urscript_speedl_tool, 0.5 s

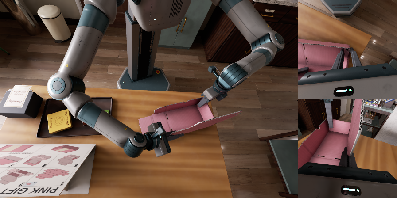R 219 635 130, 83 49 26, 30 -1 -95, 3. L 361 632 296, 2 100 -1, 85 -1 52, 26. Base. Camera 1482, 10 90 44, 99 -11 0

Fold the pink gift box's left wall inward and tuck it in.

speedl(in_tool([0.000, 0.000, 0.000, 0.00, 0.00, 0.00]), a=5) # right
rq_move(253) # right
speedl(in_tool([-0.001, 0.000, 0.001, 0.00, 0.00, 0.00]), a=5) # left
rq_move(205) # left
set_base([0.000, 0.000, 0.000])
